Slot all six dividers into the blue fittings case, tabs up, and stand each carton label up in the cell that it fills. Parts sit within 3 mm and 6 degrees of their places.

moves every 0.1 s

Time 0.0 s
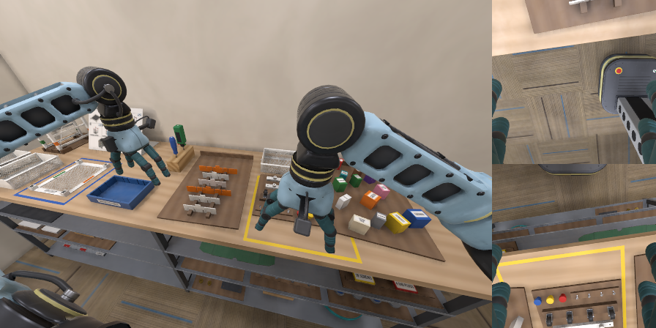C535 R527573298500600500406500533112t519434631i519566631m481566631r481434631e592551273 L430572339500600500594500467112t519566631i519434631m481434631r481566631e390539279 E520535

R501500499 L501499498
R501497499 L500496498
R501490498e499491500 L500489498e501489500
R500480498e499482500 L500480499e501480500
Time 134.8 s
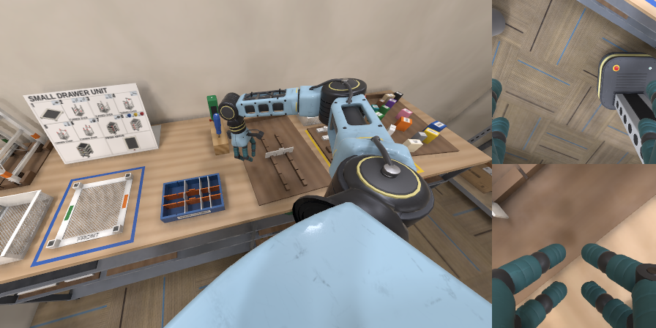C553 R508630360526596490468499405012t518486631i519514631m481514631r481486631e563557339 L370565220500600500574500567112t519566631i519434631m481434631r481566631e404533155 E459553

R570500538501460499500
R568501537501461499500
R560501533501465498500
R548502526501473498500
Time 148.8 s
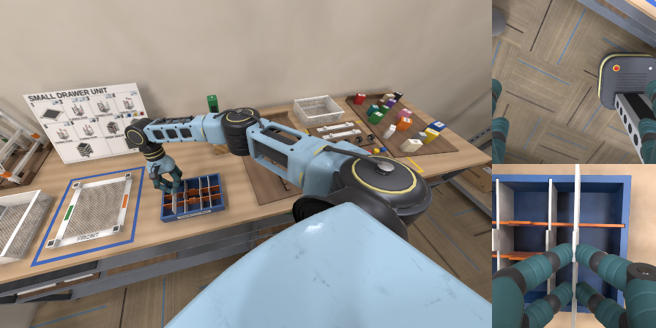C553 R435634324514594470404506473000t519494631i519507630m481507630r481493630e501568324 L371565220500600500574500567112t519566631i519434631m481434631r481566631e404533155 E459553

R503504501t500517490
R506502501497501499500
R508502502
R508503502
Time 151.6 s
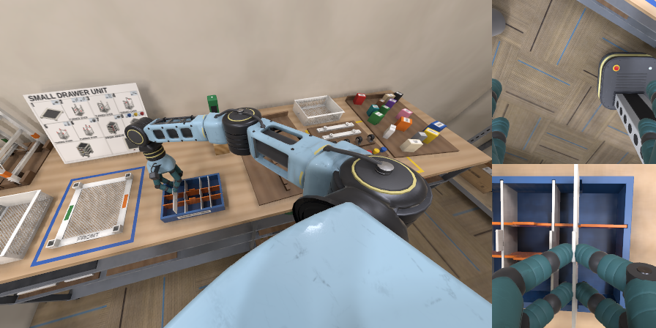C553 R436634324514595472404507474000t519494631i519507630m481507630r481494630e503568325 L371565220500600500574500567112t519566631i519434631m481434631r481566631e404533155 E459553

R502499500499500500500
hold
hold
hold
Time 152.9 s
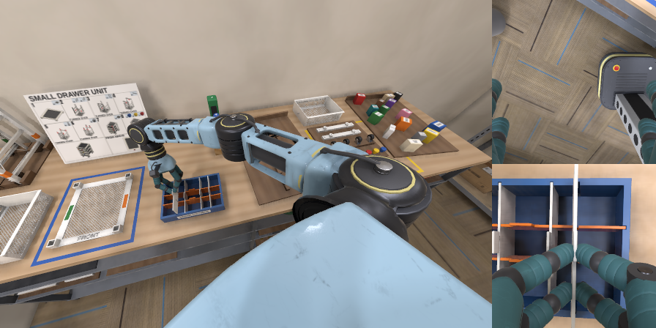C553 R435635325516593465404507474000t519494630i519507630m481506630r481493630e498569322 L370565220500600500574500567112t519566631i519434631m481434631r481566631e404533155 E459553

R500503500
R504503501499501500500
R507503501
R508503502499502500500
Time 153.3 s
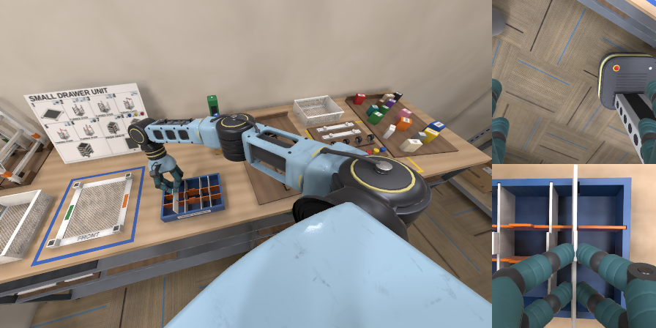C553 R436635325516593466404507474000t519495630i519508630m481506630r481494630e499569322 L370565220500600500574500567112t519566631i519434631m481434631r481566631e404532156 E459553

R506503502499501500500
R502504501499500500500
R499504501500500500500t499517492i501474484m501477487r501523487
R497504502501502500500
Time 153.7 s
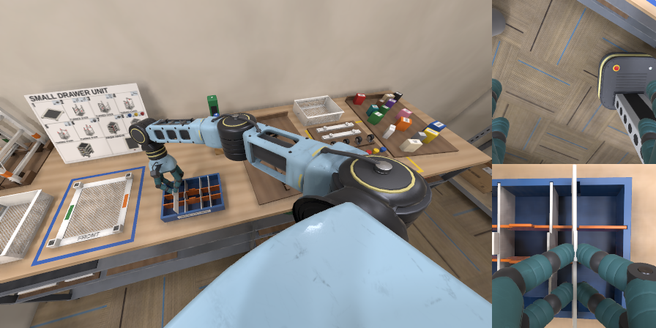C552 R436635325515593466403506475000t519495630i519508630m481507630r481494629e499569323 L370565220500600500574500567112t519566631i519434631m481434631r481566631e404532156 E459553

R497504503502503500500i501473483m501477487r501523486
R501500501500500500500i501473483m501477487r501523486
hold
hold
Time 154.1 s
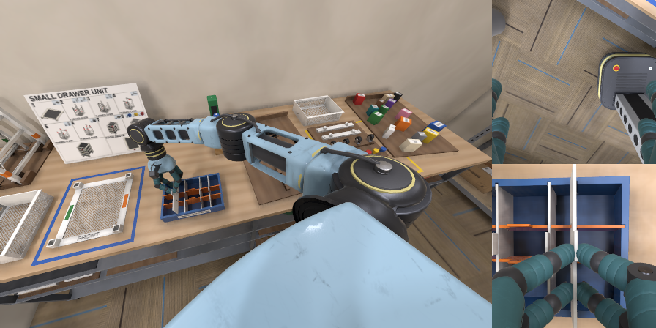C553 R435635325515593466403507475000t518495631i519508631m481507630r481494630e499569322 L370565221500600500574500567112t519566631i519434631m481434631r481566631e404532156 E459553

hold
hold
hold
hold
R502499501501500501500
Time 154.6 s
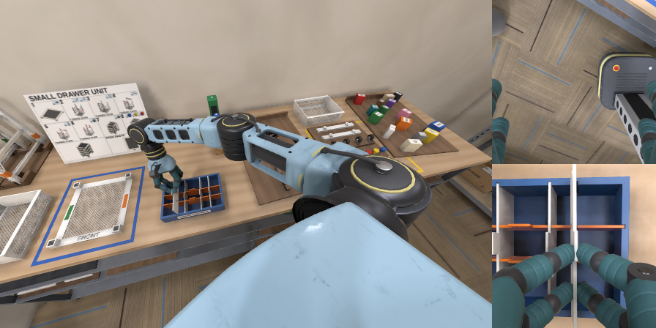C553 R435635325515593466403507475000t518495631i519508631m481507630r481494630e499569322 L370565220500600500574500567112t519566631i519434631m481434631r481566631e404532156 E459553

R502497501503499501500
R502495501504499501500
R502494501504499501500
hold
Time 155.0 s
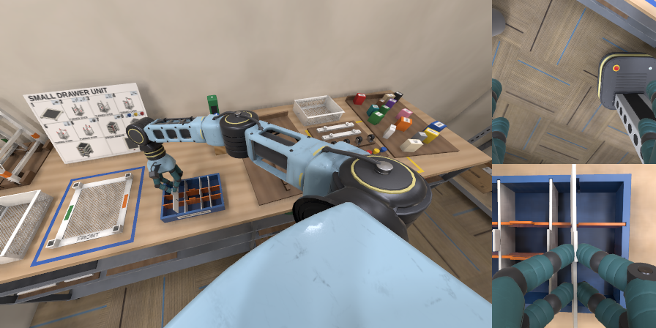C553 R436634325515594470403507475000t518495631i519508631m481507630r481494629e501568324 L371565220500600500574500567112t519566631i519434631m481434631r481566631e404532155 E459553

hold
hold
R502499499
hold
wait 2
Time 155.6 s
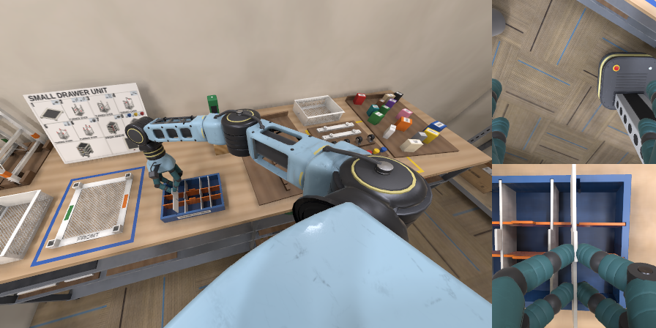C553 R436634325514594471404507475000t518495631i519508631m481507630r481494629e502568324 L371565220500600500574500567112t519566631i519434631m481434631r481566631e404533155 E459553

R502500499499501502500
R502502498497502504500
R501503499495503505500t500516491i501473483m501476487r501522487
R501505500493502503500
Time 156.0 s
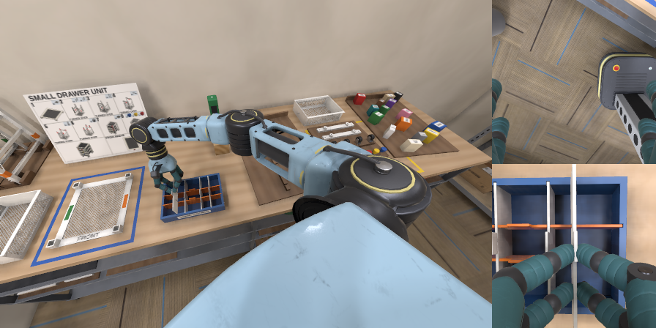C553 R436634324510594467403502477000t518495631i519508631m481507630r481494630e504569326 L371565220500600500574500567112t519566631i519434631m481434631r481566631e404533155 E459553

R502505501493501501500
R504504501495501500500
R506503501
R508503501499501499500
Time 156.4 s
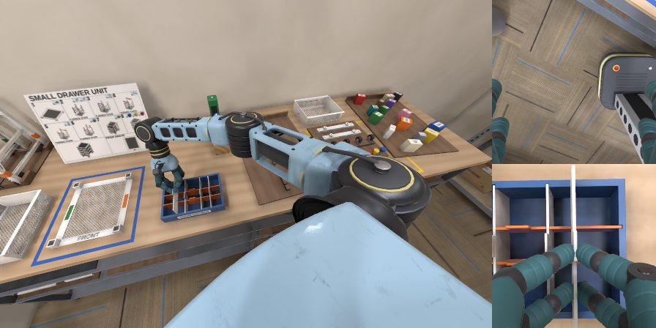C553 R436635325509592462403501477000t518495631i519508631m481507631r481494629e504570325 L371565220500600500574500567112t519566631i519434631m481434631r481566631e404533155 E459553

R506503501
R502503500499500499500
R499503500
R497503499499499500500
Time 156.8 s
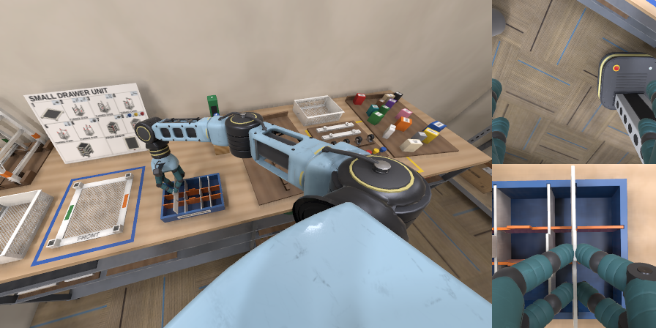C553 R436635325510592462403501477000t518494631i519507631m481507631r481494629e503570325 L370565220500600500574500567112t519566631i519434631m481434631r481566631e404532156 E459553

R497503499499498500500
R500503500500499500500
R503504501i501473483m501478487r501523487
R506504503501499500500
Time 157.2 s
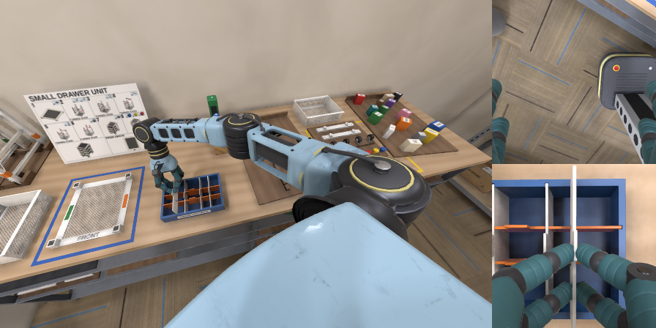C553 R435635325510592463403501476000t519494631i519507631m481506630r481493630e502570325 L370565220500600500574500567112t519566631i519434631m481434631r481566631e404532156 E459553

R506504505501497500500
R504504504501499500500
R501504503501502500500
R499505502501505500500
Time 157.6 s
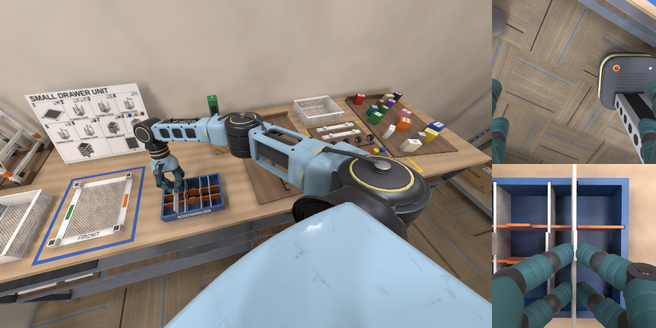C552 R436635325510593464403501476000t519494631i519507631m481506630r481493629e503570326 L370565221500600500574500567112t519566631i519434631m481434631r481566631e404532156 E459553

R497505502501506500500
R501500501500500500500
hold
hold
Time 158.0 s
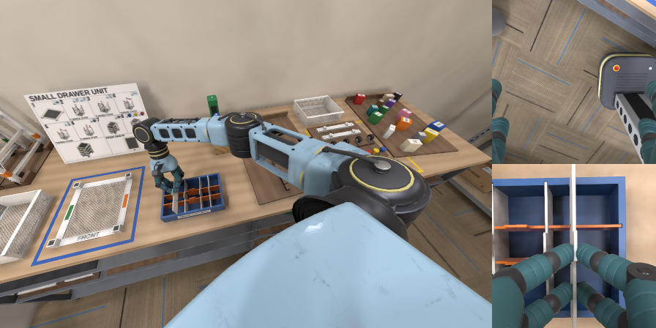C553 R436635325510593465403501477000t519495631i519507631m481506630r481493629e503570325 L370565221500600500574500567112t519566631i519434631m481434631r481566631e404532156 E459553

hold
hold
hold
R502500501i501473482m501477486r501522487
R502498501
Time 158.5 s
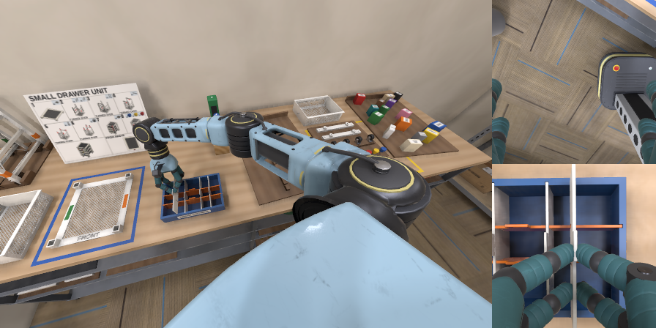C553 R436635325510593464403501477000t519495631i519507631m481506630r481493629e504570325 L370565220500600500574500567112t519566631i519434631m481434631r481566631e404532156 E459553

R502498501499500503500
R503498501498500506500
R503499500498500508500
R504499500498500508500i501473482m501477486r501523487
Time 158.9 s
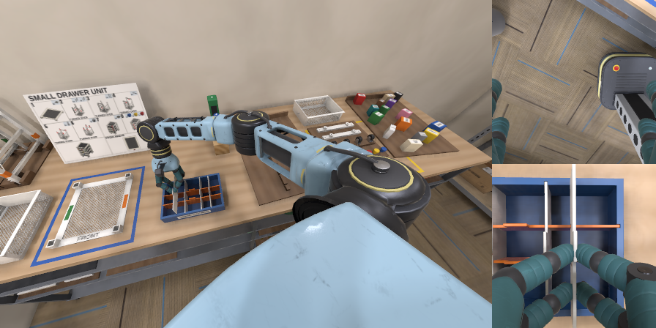C553 R436635325504593463403495477000t518494631i519507631m481506630r481493629e507571327 L371565220500600500574500567112t519566631i519434631m481434631r481566631e404532155 E459553

Ri501473482m501477486r501522488
hold
hold
hold
hold
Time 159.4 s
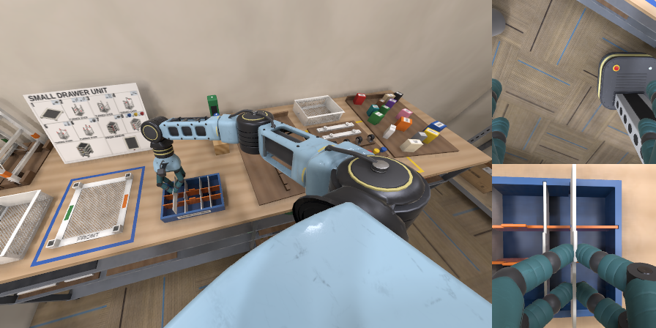C553 R436635324501592462403491477000t518494631i519507631m481506630r481493630e510572329 L371565220500600500574500567112t519566631i519434631m481434631r481566631e404533155 E459553

hold
R501500500
R501501499
R501502499500499499500
R501502499
R500501499499499499500
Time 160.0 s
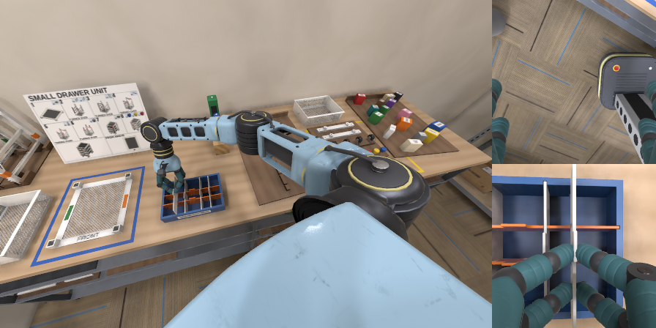C553 R436635324502592462403492476000t518494631i519507631m481506630r481493630e509572328 L371565220500600500574500567112t519566631i519434631m481434631r481566631e404533155 E459553

hold
hold
R502500500
R503500501500501501500
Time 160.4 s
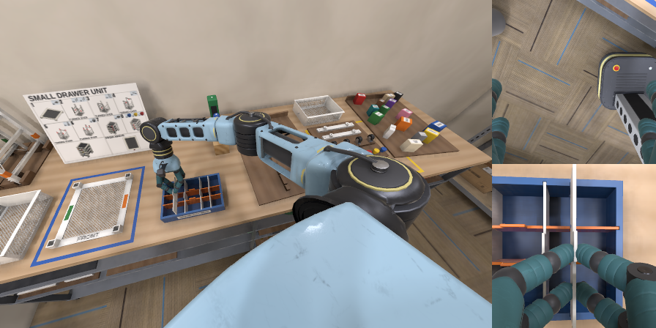C553 R436636324503592461403493476000t518495631i519507631m481506630r481493630e508572328 L370565220500600500574500567112t519566631i519434631m481434631r481566631e404533155 E459553

R504500501
R503500501500501500500
hold
R500499500
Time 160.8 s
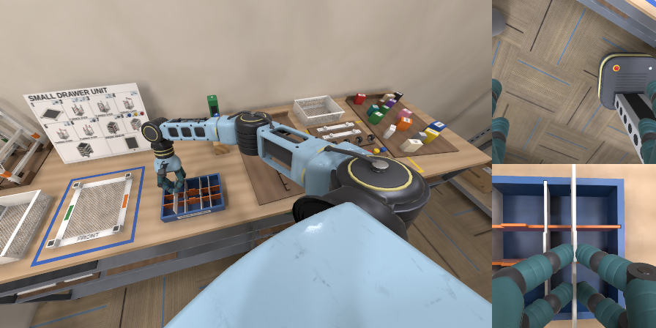C553 R437636325502592461403492477000t518494631i519507630m481507630r481494630e509572328 L371565220500600500574500567112t519566631i519434631m481434631r481566631e404533155 E459553

hold
hold
hold
R502500500
R502501500501499500500
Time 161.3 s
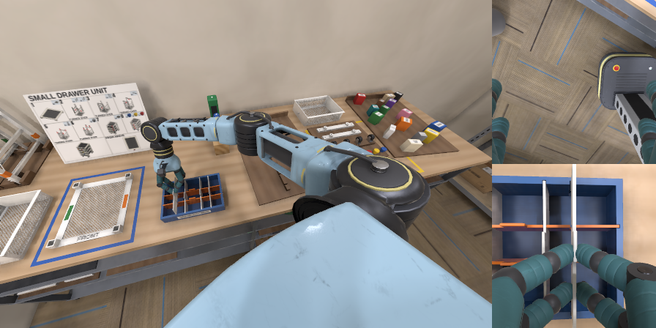C553 R436636325502592461403493477000t518494631i519507630m481507630r481493630e509572328 L371565220500600500574500567112t519566631i519434631m481434631r481566631e404533155 E459553

R502501500502499500500
R501501500
R501501500502500500500
R502502500502499500500
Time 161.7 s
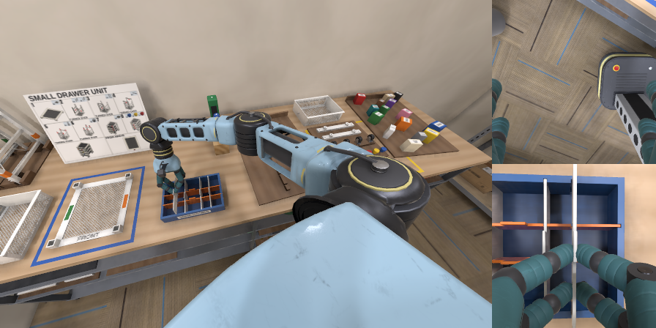C553 R436636325503593462403493476000t518495631i519507630m481506630r481493630e508572328 L370565220500600500574500567112t519566631i519434631m481434631r481566631e404533155 E459553

R502502500502499500500
R501502500502501500500
R500502500502502500500
hold
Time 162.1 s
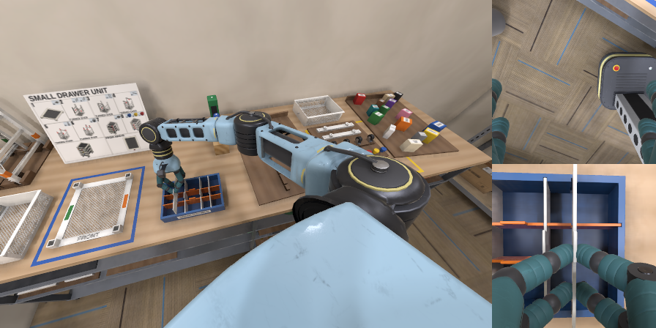C553 R436636325503593464403494476000t518494631i519507630m481506630r481493630e508572328 L370565220500600500574500567112t519566631i519434631m481434631r481566631e404533155 E459553

R502503500
R502503500501499501500
hold
R502504499502499500500i501474483m501476485r501523487
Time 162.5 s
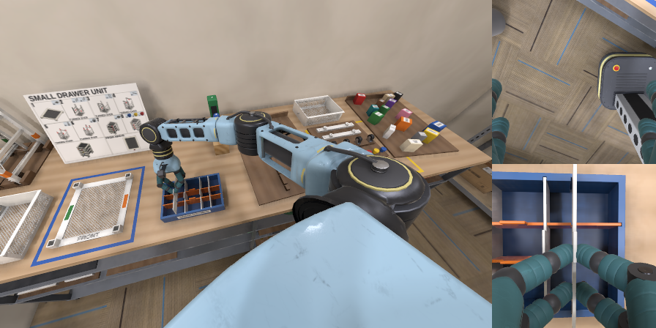C553 R436636325502593464403493476000t518494630i519507630m481506630r481493630e509572328 L370565220500600500574500567112t519566631i519434631m481434631r481566631e404533155 E459553

R502504498502500500500i501474484m501477486r501523487
hold
Ri501474484m501476486r501523487
R502502499
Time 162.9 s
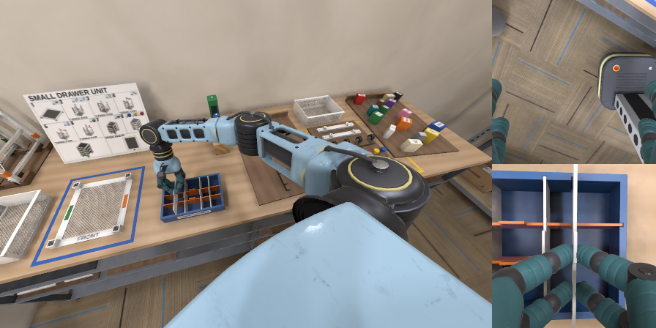C553 R436637324503594465403494476000t518495630i519507630m481507631r481493630e509572328 L370565220500600500574500567112t519566631i519434631m481434631r481566631e404533155 E459553

hold
Ri501474484m501476485r501523487
hold
R501501499501500499500
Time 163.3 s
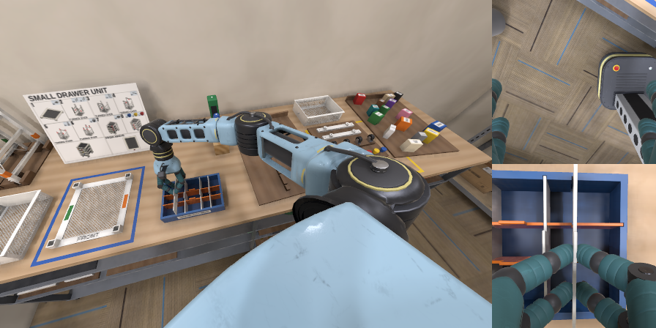C553 R436637325502594465403494476000t518495630i519507630m481507631r481493630e509572328 L370565220500600500574500567112t519566631i519434631m481434631r481566631e404533155 E459553

R500499500500499497500i501474484m501476485r501523486
R500498501500499496500
R500498501501499497500
R501498501
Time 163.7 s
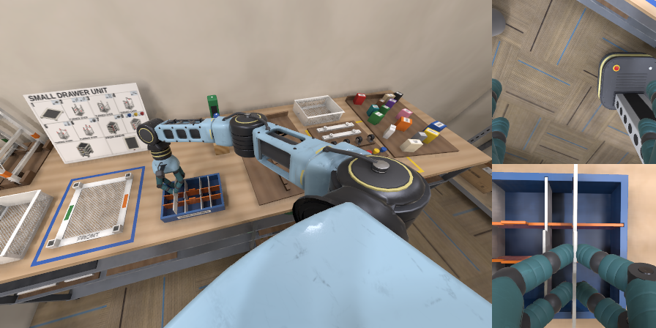C553 R436637325507593464403497475000t518495630i519507630m481507631r481493630e506571327 L371565220500600500574500567112t519566631i519434631m481434631r481566631e404533155 E459553

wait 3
Ri501474484m501475485r501523486
Rt499516492i501474484m501475485r501523486
Ri501474484m501475485r501523486
R501500500501500500500i501474484m501475484r501523486
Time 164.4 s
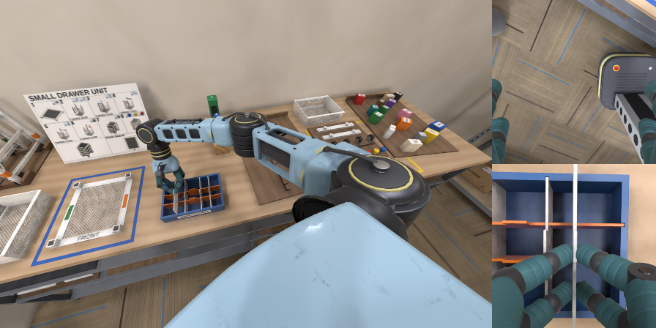C553 R436636325507593465403498475000t518494631i519507630m481507631r481493630e506571327 L371565220500600500574500567112t519566631i519434631m481434631r481566631e404532155 E459553

R501500500502501500500
hold
R501500500502501500500
R501501500502501500500
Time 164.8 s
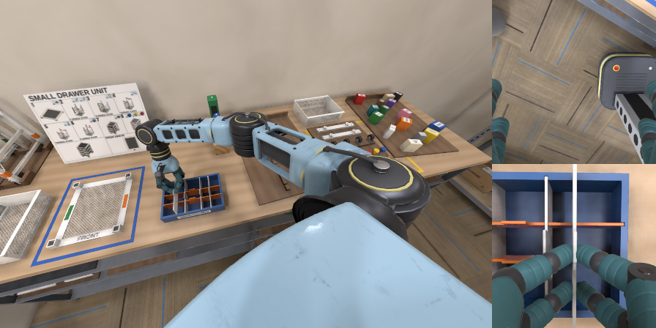C553 R436637325507594466403498476000t518494631i519507630m481507631r481494630e506571327 L371565220500600500574500567112t519566631i519434631m481434631r481566631e404532155 E459553

hold
R502501500502500501500
R502500501502499501500
R502500501502498501500
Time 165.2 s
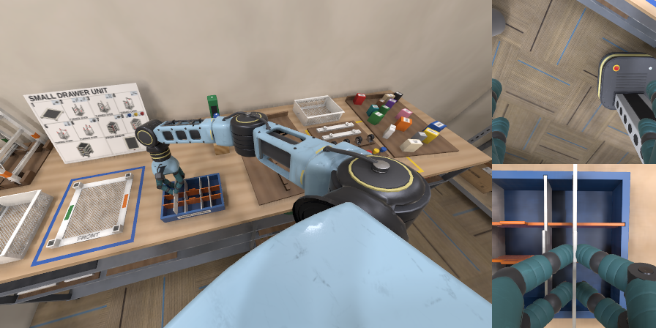C553 R436637325507595468403498475000t518494631i519507630m481507631r481493630e507571327 L371565220500600500574500567112t519566631i519434631m481434631r481566631e404532155 E459553

R502500501
hold
R501500500502501500500
hold
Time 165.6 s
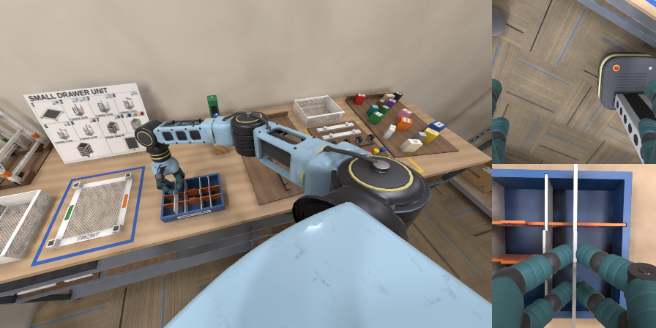C553 R436637324507595469403499475000t518494631i519507630m481507631r481493630e507571327 L371565220500600500574500567112t519566631i519434631m481434631r481566631e404532155 E459553

hold
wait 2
R502501501
R502503500
R502505500501500501500t500516492i501475485m501475484r501524485
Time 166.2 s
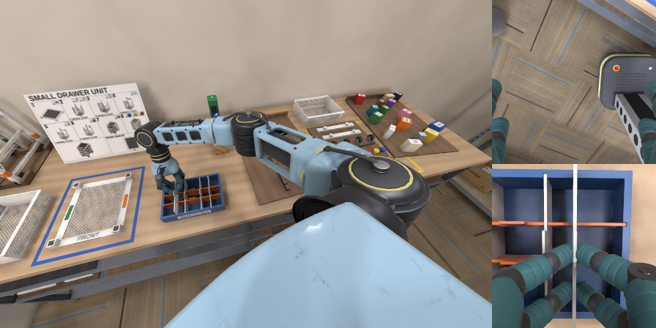C553 R436638324507595470403499475000t518494631i519507630m481507631r481493630e507571327 L371565220500600500574500567112t519566631i519434631m481434631r481566631e404532155 E459553

R501506500
R501506499
R502505497501500500500
R503504497
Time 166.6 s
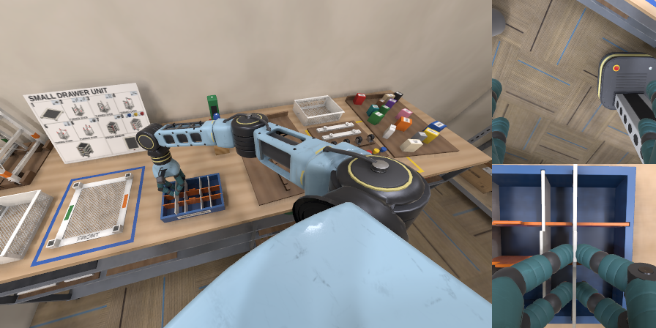C553 R436640324506595471403499475000t518494631i519507630m481507631r481494630e507572327 L371565220500600500574500567112t519566631i519434631m481434631r481566631e404532155 E459553

R503502499
R502501502
R501501504
R500501504
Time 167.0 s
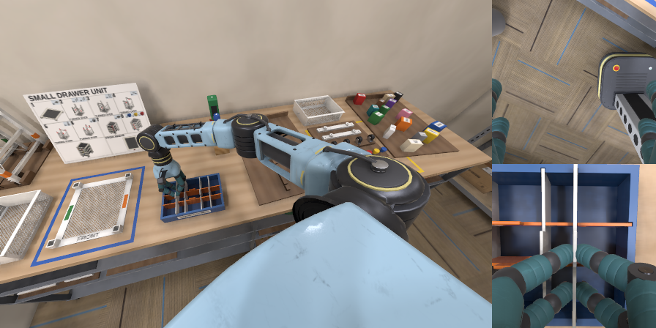C553 R436640324506596471403499475000t518494631i519507630m481507631r481494630e507573327 L371565220500600500574500567112t519566631i519434631m481434631r481566631e404533155 E459553

R500501502
R500501499
R501501497
R502502496
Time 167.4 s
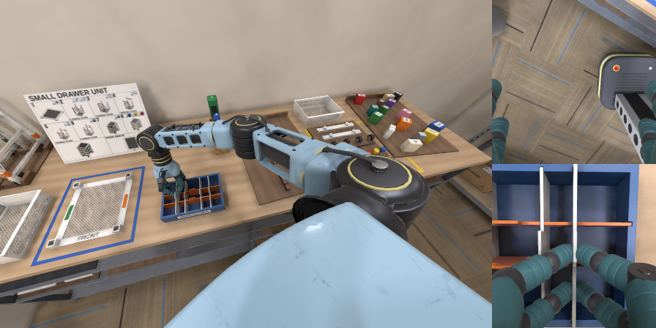C553 R436641324506596471403499475000t518494631i519507630m481507631r481494630e507573326 L370565220500600500574500567112t519566631i519434631m481434631r481566631e404532155 E459553

R502503498
R502504500
R502505501
R501505501
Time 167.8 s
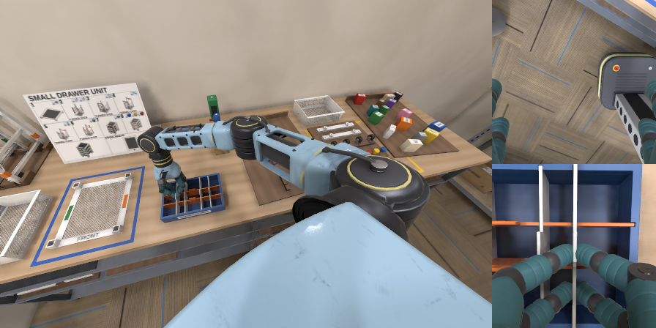C553 R436642324506596471403499475000t518494631i519507630m481507631r481494630e507574326 L371565220500600500574500567112t519566631i519434631m481434631r481566631e404533155 E459553

R501506501
R501506501
hold
R502502500
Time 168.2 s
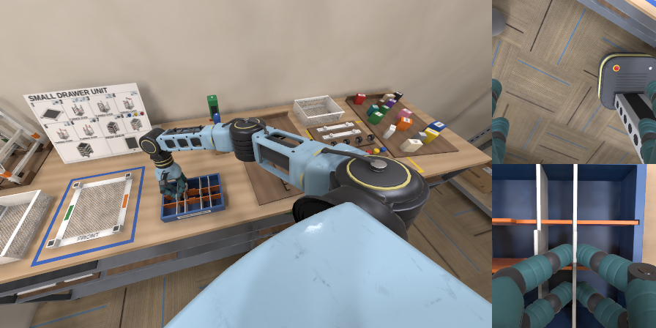C553 R436644324506595471403499475000t518494631i519507630m481507631r481494630e506574325 L371565220500600500574500567112t519566631i519434631m481434631r481566631e404533155 E459553

hold
hold
R501499500
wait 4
R502500500t500509496i500486493m500485492r500514492
Rt500501500i500499500m500499500r500501500
Rt500498500i500502500m500502500r500498500
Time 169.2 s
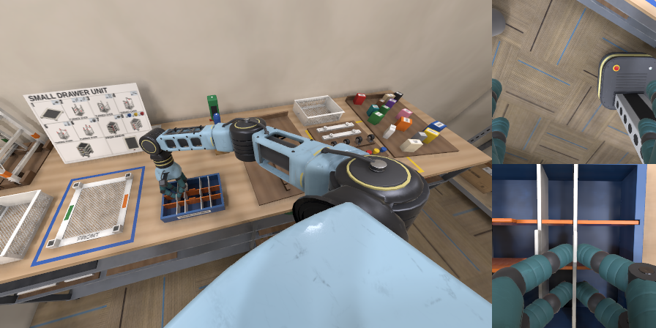C553 R436644324506595471403499475000t518494631i519508630m481507631r481493630e506574325 L371565220500600500574500567112t519566631i519434631m481434631r481566631e404533155 E459553

Rt500496500i500504500m500504500r500496500
Rt500493500i500506500m500505500r500494500
Rt500493500i500507500m500506500r500494500
Rt500496500i500503500m500504500r500496500
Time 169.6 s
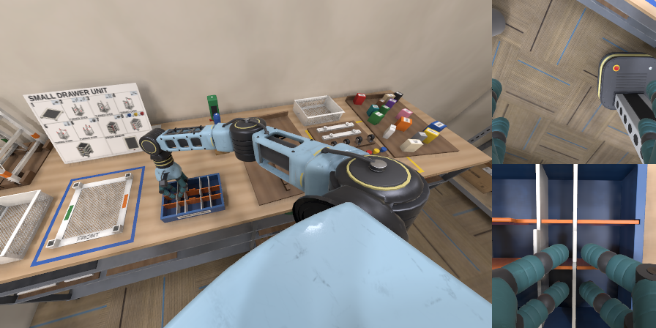C553 R436644324506596471403499475009t518488631i519514631m481512631r481488631e506574325 L371565220500600500574500567112t519566631i519434631m481434631r481566631e404533155 E459553

Rt500497500m500502500
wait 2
Rt500498501i500499501r500499501
R502499499t501497501
R502494499
R502485500
R504469500
